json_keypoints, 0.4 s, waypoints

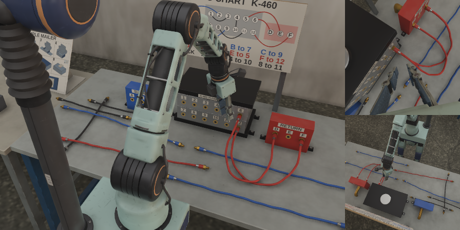R 590 -85 1023, 20 -17 -96, -66 -75 -1, 31. Base. Camera -427 -262 1782, 74 29 -61, 37 -93 0
{"arm": {"points": [564.9, -64.8, 1138.9, 606.2, -66.1, 1023.4, 572.8, -104.6, 1023.1]}, "base": [0.0, 0.0, 0.000]}

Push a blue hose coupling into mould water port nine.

{"arm": {"points": [557.3, -30.6, 1135.9, 593.3, -49.7, 1020.2, 546.6, -70.1, 1020.2]}, "base": [-0.1, 0.0, 0.000]}
